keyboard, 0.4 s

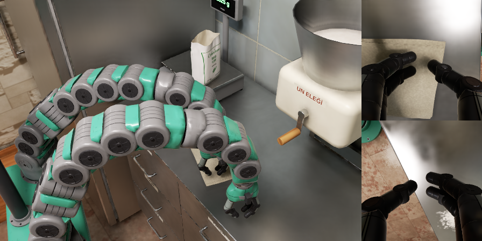R 120 982 671, 0 100 0, 96 0 29, 12, tips 0 -15 145, 12 14 147, -12 13 146. L 52 1027 879, 0 100 0, -96 0 -28, 15, tips 0 17 145, 12 -16 147, -12 -16 147. Camera 1966, -4 66 75, 100 6 0

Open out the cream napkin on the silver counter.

L> a4 f18 s4
